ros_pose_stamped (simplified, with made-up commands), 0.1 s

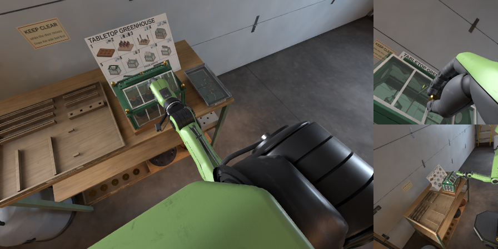R 578 -159 213, 74 1 -67, 67 -1 74, 6, tips 15 35 124, 24 57 126, 6 57 125, -10 39 62. Base. Camera 107 -35 756, 42 -25 -87, -52 -85 0
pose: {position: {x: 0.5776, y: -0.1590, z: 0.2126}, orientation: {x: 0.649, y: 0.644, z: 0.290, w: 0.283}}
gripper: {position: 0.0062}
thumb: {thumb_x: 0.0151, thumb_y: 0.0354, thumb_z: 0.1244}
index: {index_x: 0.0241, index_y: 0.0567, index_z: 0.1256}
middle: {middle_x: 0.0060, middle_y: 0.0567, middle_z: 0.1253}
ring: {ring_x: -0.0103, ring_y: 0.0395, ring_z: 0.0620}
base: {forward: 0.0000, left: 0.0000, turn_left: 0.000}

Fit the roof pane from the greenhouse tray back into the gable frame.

pose: {position: {x: 0.5762, y: -0.1586, z: 0.2089}, orientation: {x: 0.656, y: 0.651, z: 0.274, w: 0.266}}
gripper: {position: 0.0000}
thumb: {thumb_x: 0.0159, thumb_y: 0.0426, thumb_z: 0.1225}
index: {index_x: 0.0234, index_y: 0.0529, index_z: 0.1246}
middle: {middle_x: 0.0060, middle_y: 0.0543, middle_z: 0.1243}
ring: {ring_x: -0.0103, ring_y: 0.0395, ring_z: 0.0619}
